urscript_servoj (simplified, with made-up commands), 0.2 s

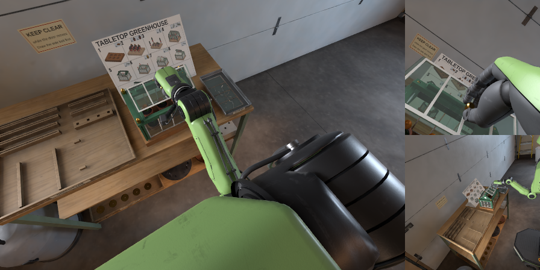R joints 5 0 125 -58 0, 563 -153 284, 57 0 -82, 82 0 57, 6, tips 15 35 124, 24 57 126, 6 57 125, -10 39 62. Torso joints 779. Base. Camera 106 -34 756, 42 -25 -87, -52 -85 0
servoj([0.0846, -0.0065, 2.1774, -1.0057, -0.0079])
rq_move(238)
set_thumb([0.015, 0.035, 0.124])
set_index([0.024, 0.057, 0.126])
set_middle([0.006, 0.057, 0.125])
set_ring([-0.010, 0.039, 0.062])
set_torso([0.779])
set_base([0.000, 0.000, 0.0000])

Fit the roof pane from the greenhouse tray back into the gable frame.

servoj([0.0658, -0.0033, 2.1672, -0.9451, -0.0036])
rq_move(255)
set_thumb([0.016, 0.043, 0.122])
set_index([0.023, 0.053, 0.125])
set_middle([0.006, 0.054, 0.124])
set_ring([-0.010, 0.040, 0.062])
set_base([0.000, 0.000, -0.0003])
